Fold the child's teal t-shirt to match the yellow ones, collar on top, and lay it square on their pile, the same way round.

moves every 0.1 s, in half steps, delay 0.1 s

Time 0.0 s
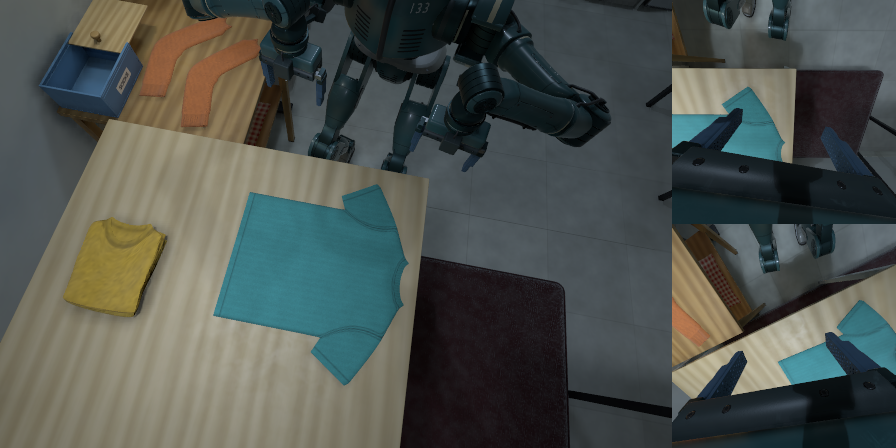C571 R480662382501600500592499460110e429640427 L559670347501600500592499461110e626647357

hold
B504497503
B512492511
B520487518
B520487518
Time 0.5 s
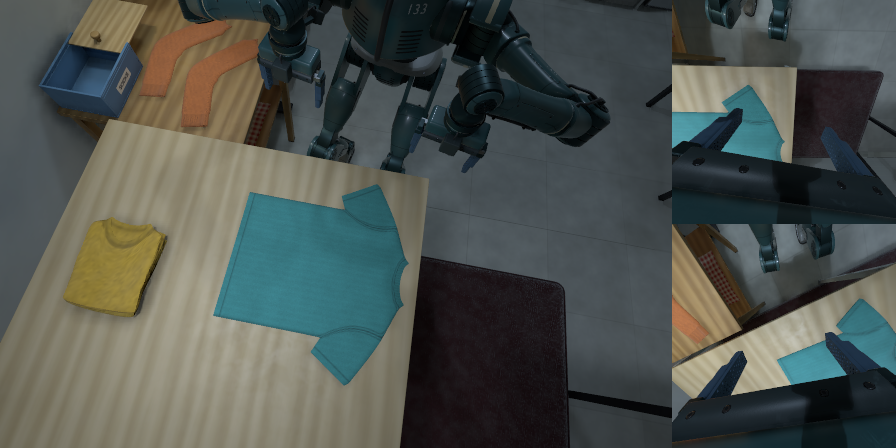C571 R479661379501600500592499462110e427640424 L559670346500600500593500463110e625647357

B512493510
hold
B500500500
B500499501
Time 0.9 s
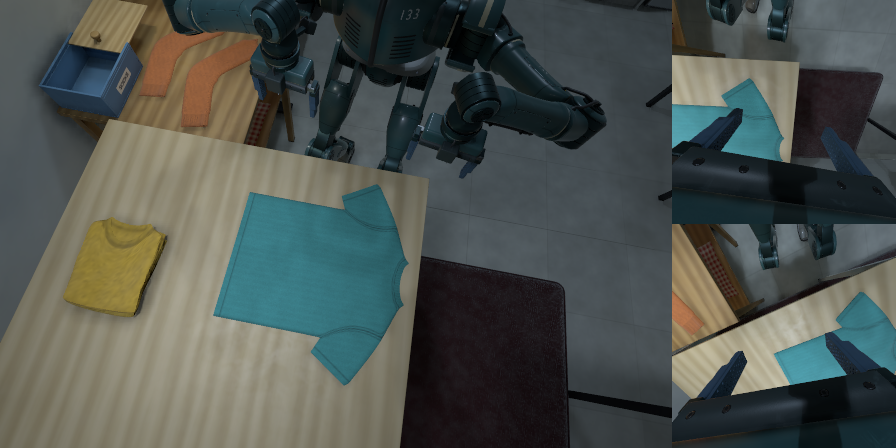C571 R477662374501600501593499464110e423641416 L557670343501600500594500465110e623647356

B502498502
B504498503
B505497504
B505497505
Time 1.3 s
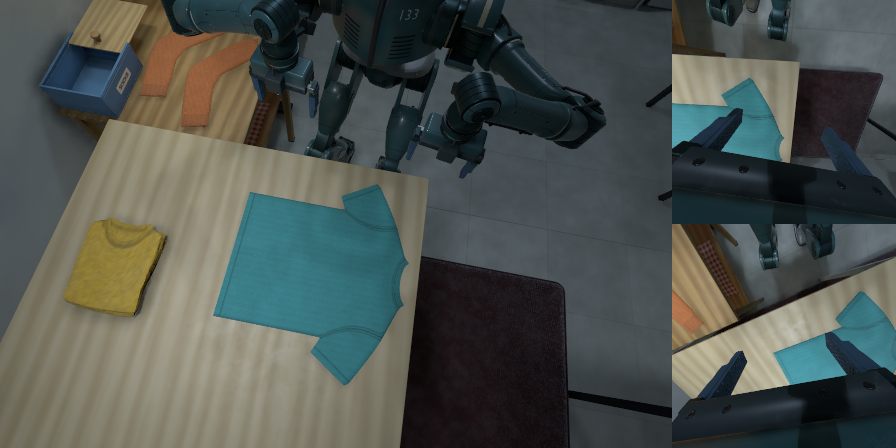C571 R476662372501600501594499465110e422640414 L557670342501600500594499466110e623647356

B506496505
B506496506
B507495506
B507495507
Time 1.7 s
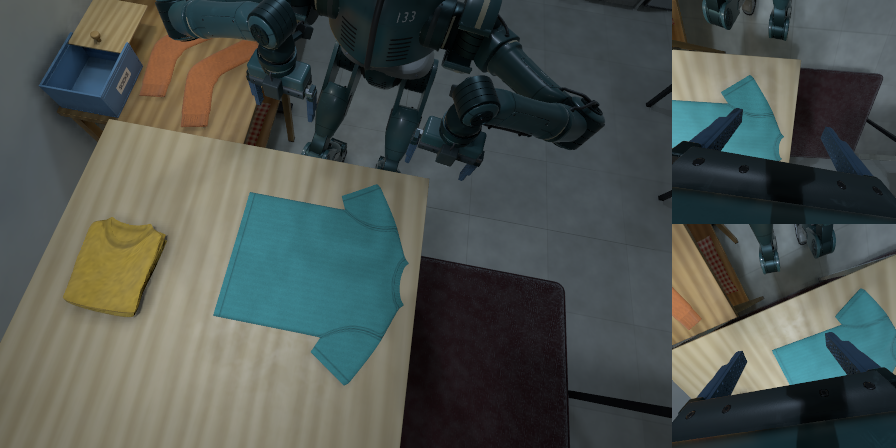C571 R475662370501600501594499467110e421640412 L556670341501600500595499468110e622647356

B508495507
B508495507
B509494507
B509494508
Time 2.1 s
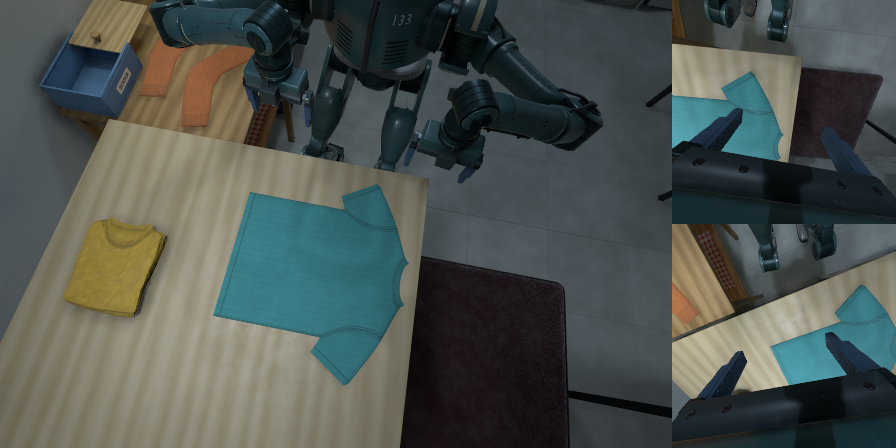C571 R474662366501600501595499468110e419640407 L555670339501600500595499470110e621647355

B509494508
B509494508
B510494509
B510494509
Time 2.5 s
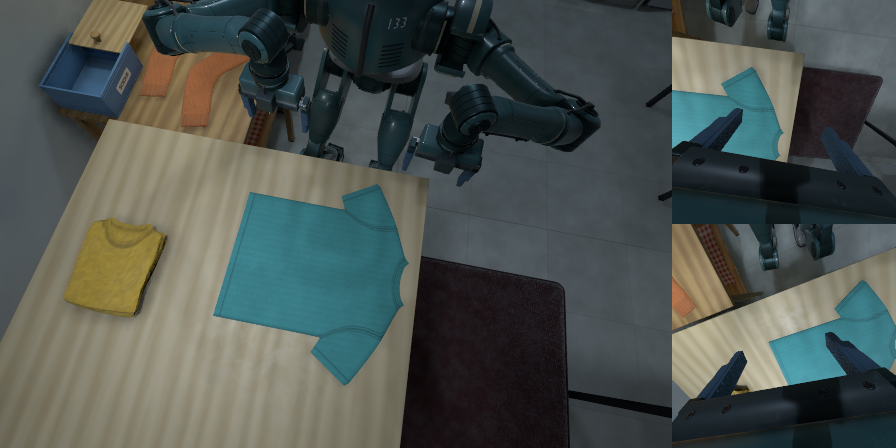C571 R472662361501600501596499471110e416640400 L554670336501600500596499472110e619647354

B509494508
B509494508
B509494508
B509494508
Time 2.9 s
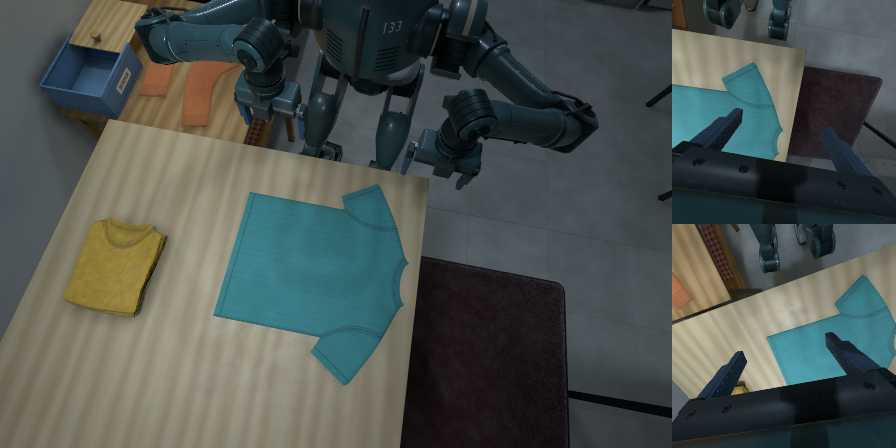C571 R471662358501600501596499473110e414640396 L554670334501600500597499474110e618647354

B508495507
B507495507
B507495506
B507495506
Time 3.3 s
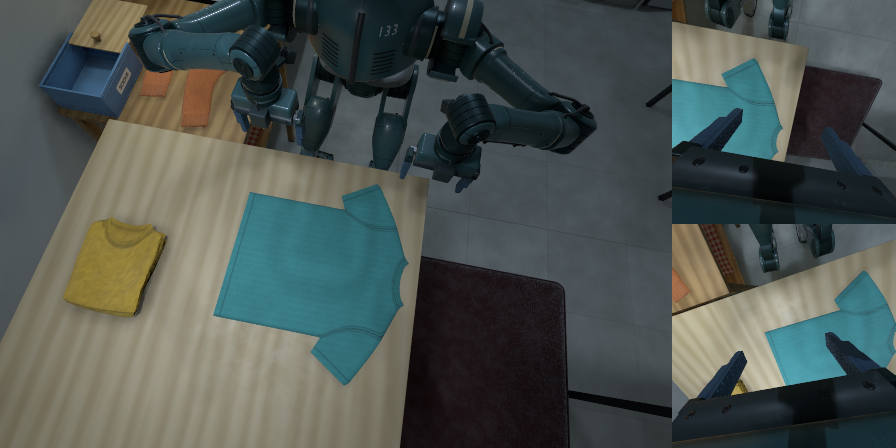C571 R470662354501600501597499475110e412640391 L553670332501600500597500476110e617647353

B506496505
B506497505
B505497505
B504497504
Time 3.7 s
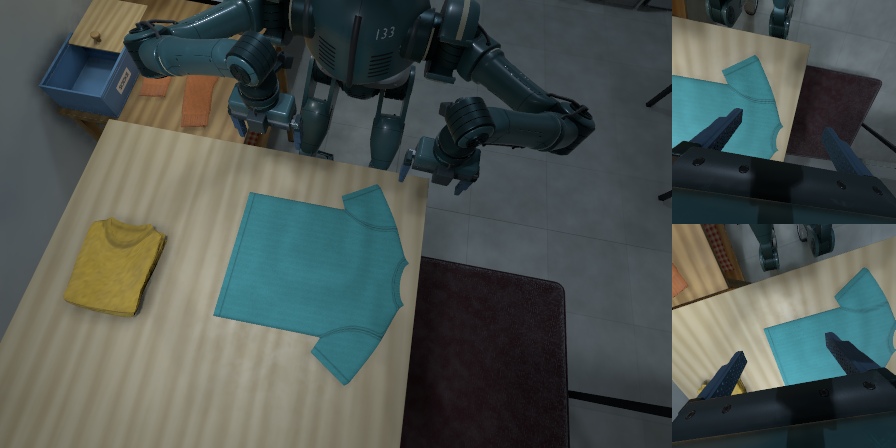C571 R469662351501600501597499477110e410640387 L553670331501600500597499478110e616647352

B503497503
B503498502
hold
B501500501
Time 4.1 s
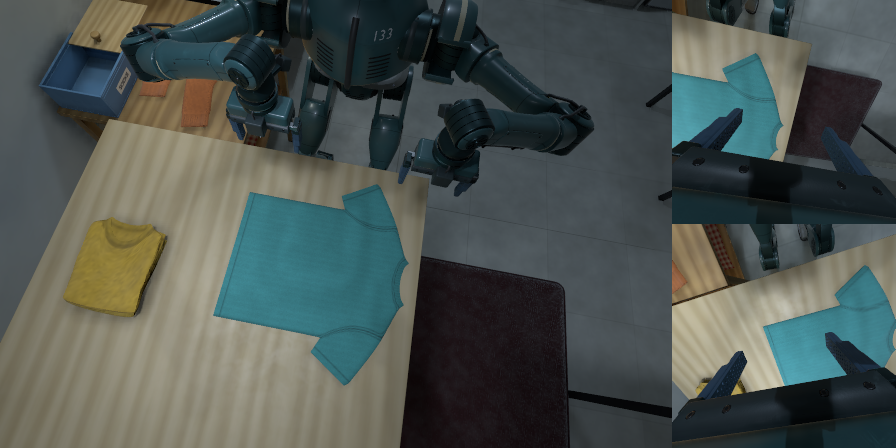C571 R468662349501600501597499477110e409640384 L552670330501600500598499479110e616647352

hold
hold
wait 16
R498502499500502500460 L498500501500498500460
R498504499500504500460e496490507 L495502503500496500460e501490502
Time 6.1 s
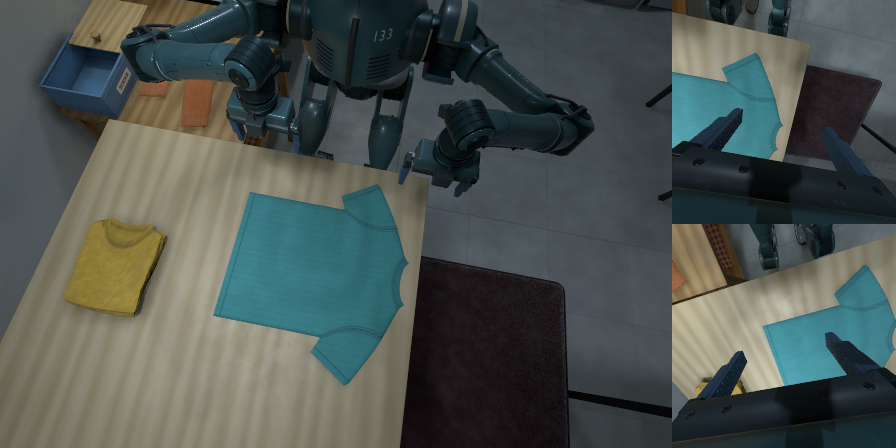C571 R468662349501600501597499478110e410640384 L552670330501600500598499479110e616647352

R494508498500508500460 L493506504500492500460
R492510498500510500460e491488512 L490508506500488500460e501488502
R491516496500514500460e488484515 L485512509500486500460e501482504
R489518495500518500460e487480519 L482514512500482500462e501478504
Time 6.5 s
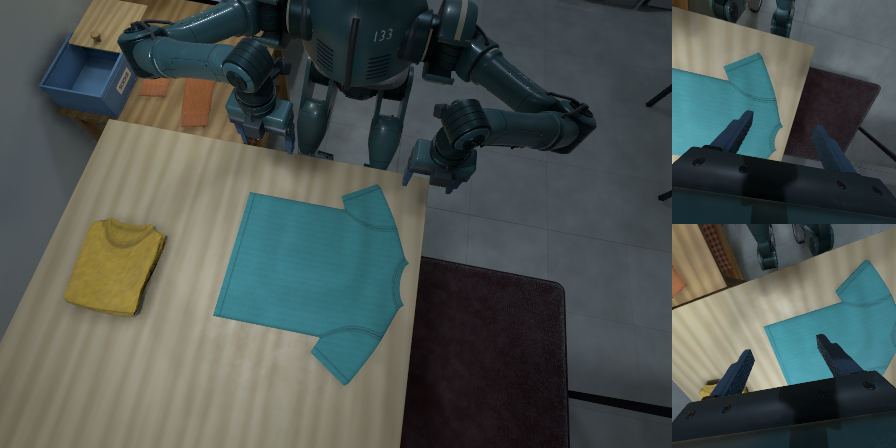C571 R467663349501600501596499473083e408639386 L551671330501600500599499484078e616645352

R486522496500522500461e486484521 L479518515500476500500e499480504
R485526494500526500500e486484521 L475520516500472500500e496480501
R482532491500530500500e486486521 L473522516500468500500
R482534491500534500500e487488519 L473526518500466500500
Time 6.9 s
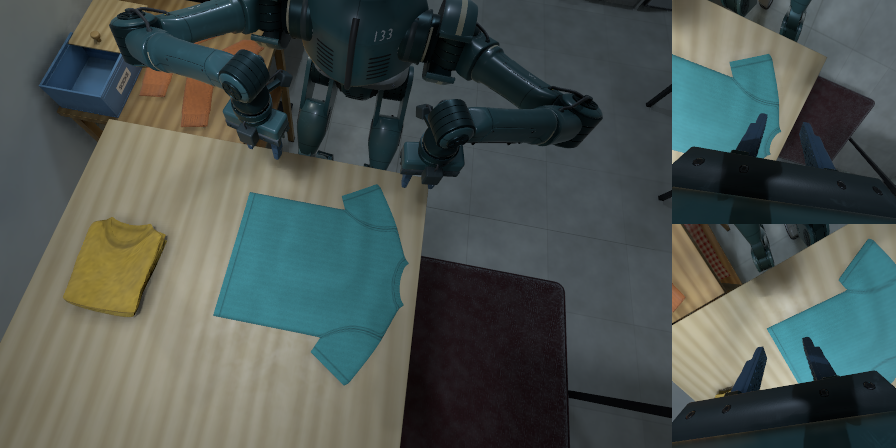C571 R464668348501600501591500458047e405635390 L546675333501600500600499501042e615641353

R479536492500536500500 L473530518500464500500
R481536493500536500500 L473530518499462502500
R481540493500536500500 L473532518499462502500
R484538492500534500500 L475532516500464500500
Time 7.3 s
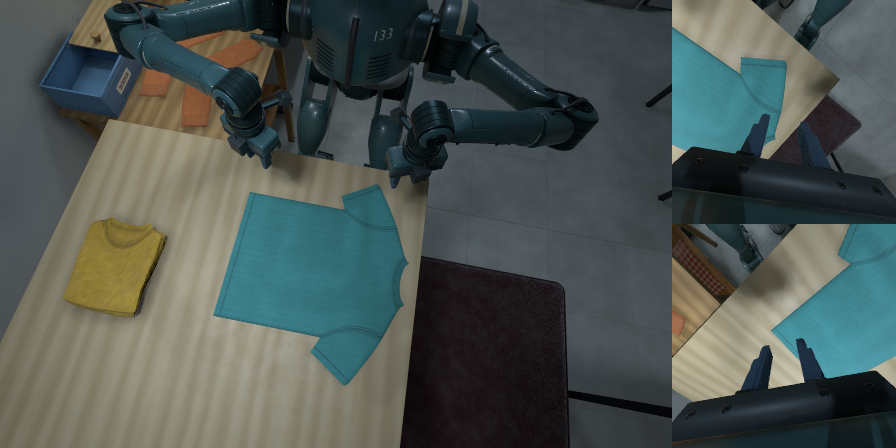C571 R460675346501600501577500436035e403635393 L540681337501600500596499527040e612641351

R484538492500534500500 L477532517500464500500
R486538492498536499500 L477532517500462500500e487500493
R487538495498536499500e492510508 L479532515500462500500
R487538495500536500500 L480532511500462500500
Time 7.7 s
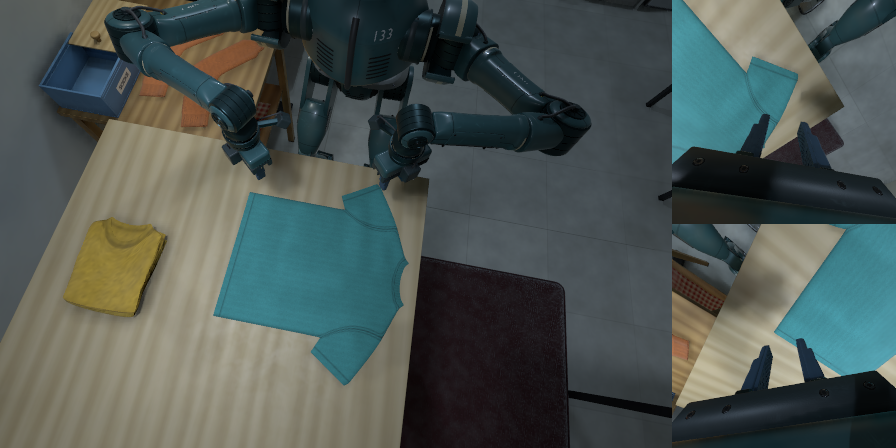C571 R457683344501600500558499419035e401639394 L535688340501600500586499551040e609642349

R487538495500534500500 L483534510499464502500
R487540493500536500500 L483536510499464502500
R487538495500536500500 L484534512500462500500
R489538495500534500500 L485534510500462500500
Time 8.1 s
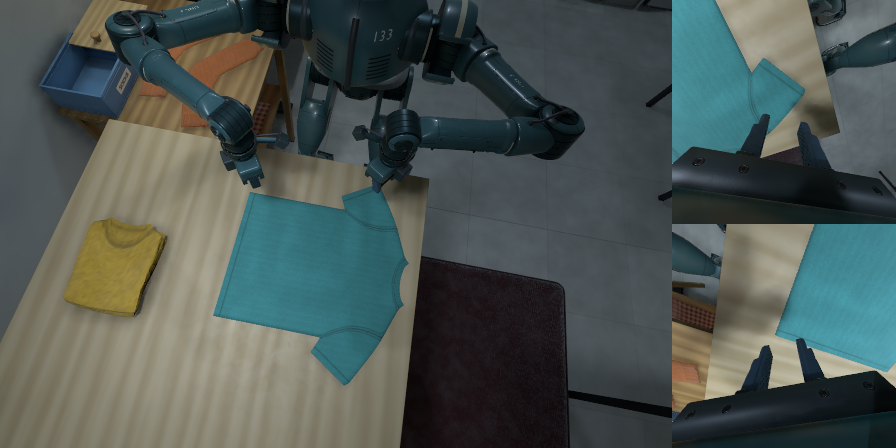C571 R454692343501600500535499406035e399641395 L531695343500600500569500573040e606643347

R490540497500534500500 L487534509500462500500
R493540496500536500500 L490536508500464500500
R493540496500534500500 L492538506500466500500
R495538497500532500500 L493538502499468502500
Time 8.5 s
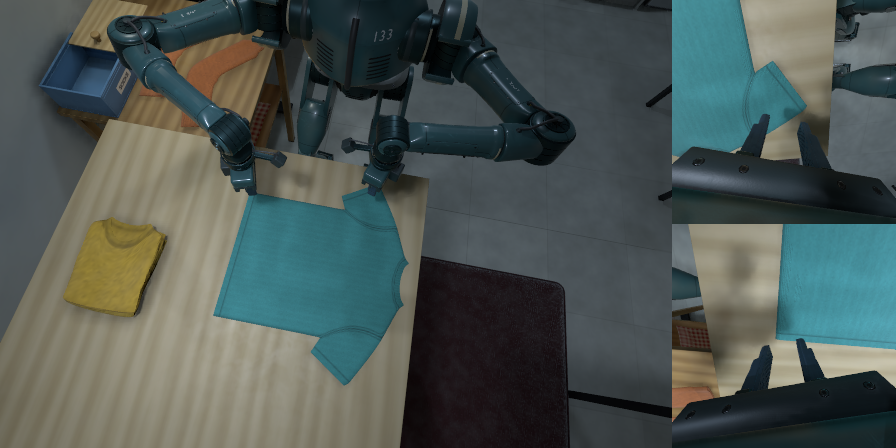C571 R452700342501600500510500401035e398645395 L529702345501600500546499589040e604646345

R495540497500524500500 L495538503501474502500
R495538497500516500500 L495536503500482500500
R495536497500514500500 L495534503500486500500
R496532499500512500500 L495532503500488500500
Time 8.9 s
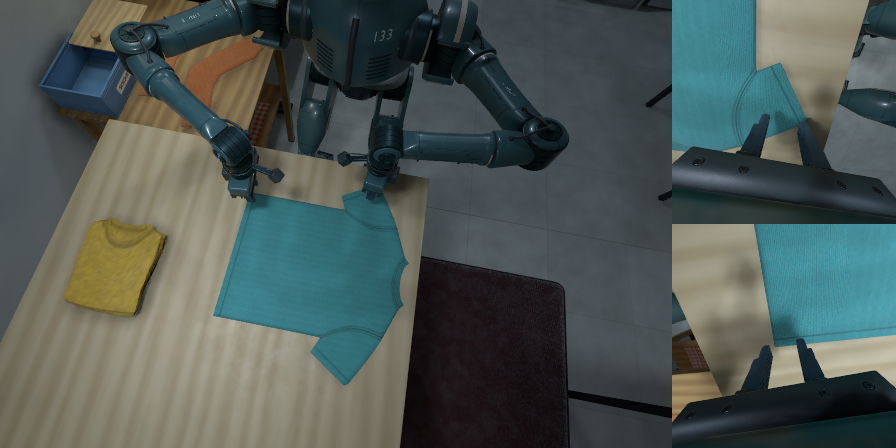C571 R450709341501600500491500400035e398649395 L527711345500600500527500596040e602651344

R498528499498510499500 L498530501500490500500
R498524499498508499500 L498524501500492500500
R499520498500506500500 L500520500500494500500
R501516498500504500500 L500516500500494500500
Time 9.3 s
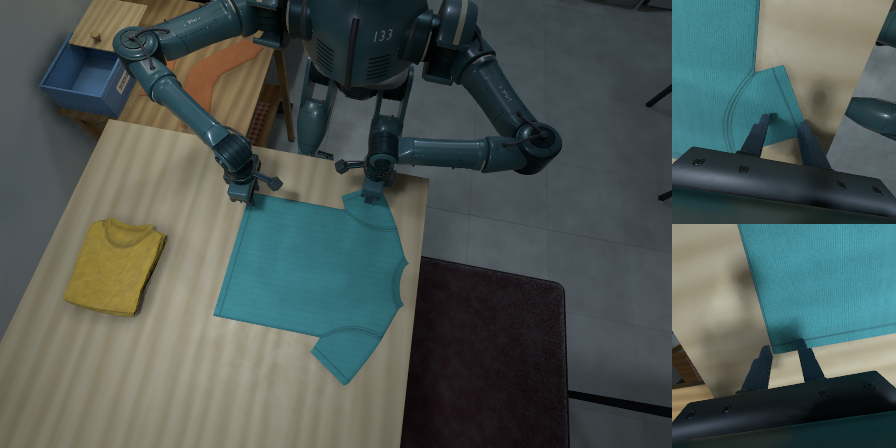C571 R450715341501600499483499401035e398652395 L527717346500600501521499598040e601653344

R500510500500502500500 L501510498
R499506502500502500500 L500506500
hold
L500500500500498500500
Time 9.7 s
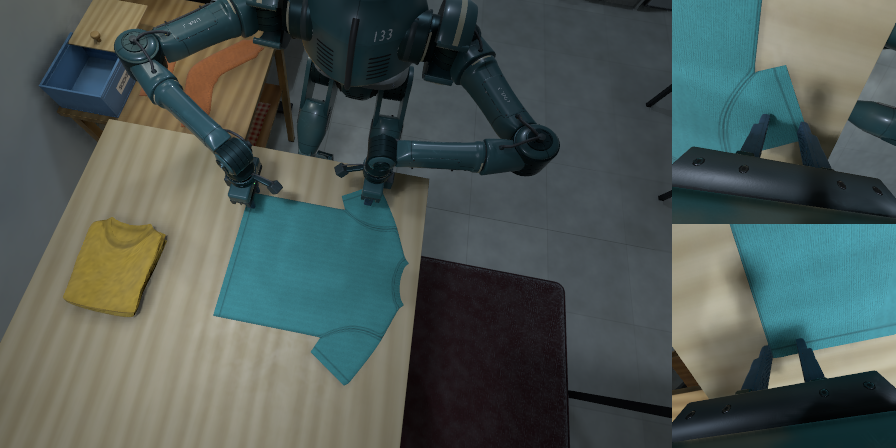C571 R450717341501600499482499402035e398652395 L527719346500600501518499598040e601654344

hold
hold
L500502500
R497508497 L500508500
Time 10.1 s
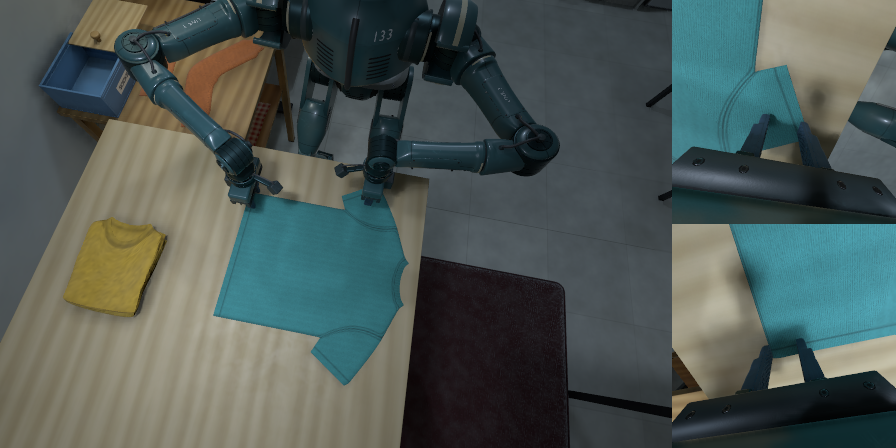C571 R450717341501600499481499402035e398652395 L527719346500600501518499598040e601654344

R495514497499500502500 L499512502
R495518497 L500514500
R497514497 L500512500
R498512499 L500510500
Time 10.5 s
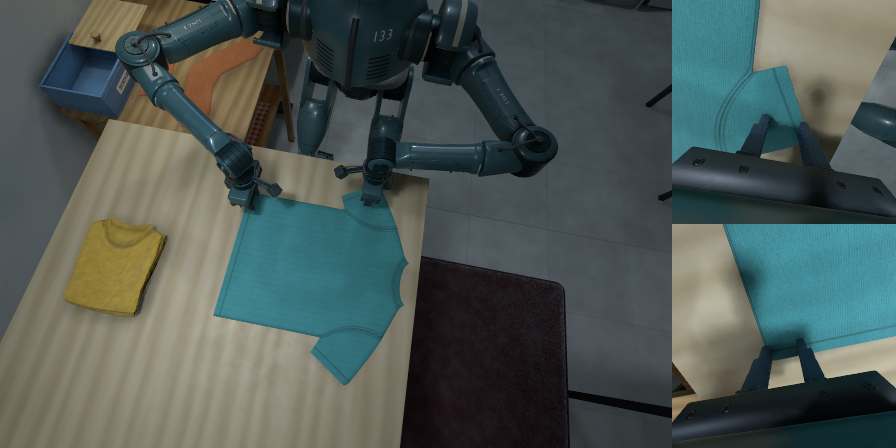C571 R449720340500600499481499402034e398654394 L527722346500600501518499598040e601656343

R498510501 L500508500
hold
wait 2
R498508501
R498506501
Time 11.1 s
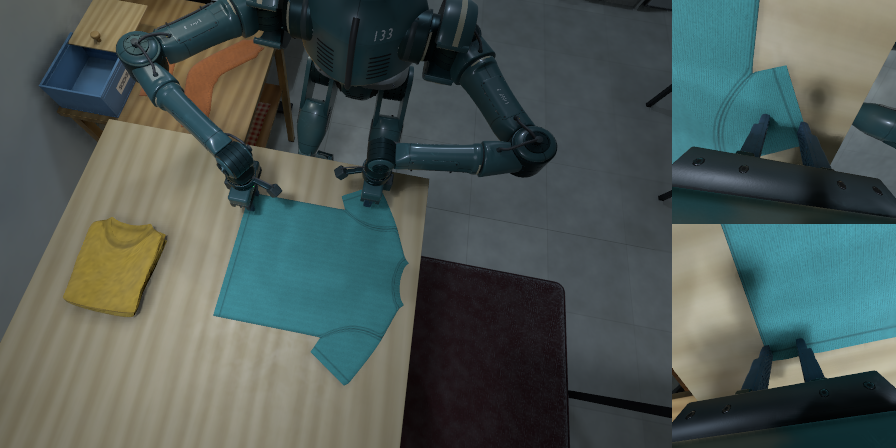C571 R449720340500600498481498402034e398654394 L527722346500600501518499598040e601656343

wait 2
R498508499502500501490 L500506500500500500490
R498508499502500501490 L500504500500500500490
R499506502502500501490 L500504500500500500490
R499508504502500501490 L502506501500500500490
R499508504502500501490 L502506501500500500490
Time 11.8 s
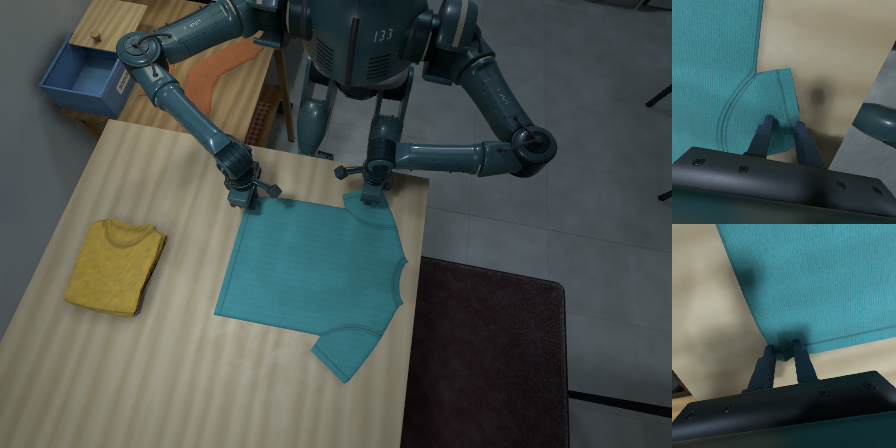C571 R448720339500600498481498402021e398654394 L526722346500600501518499598030e601656343

R499506504502500499492 L500506500500500500490
R499508502502500499494 L500506500500500500490
R499508502 L500506500501500498494
L502506499501500498494
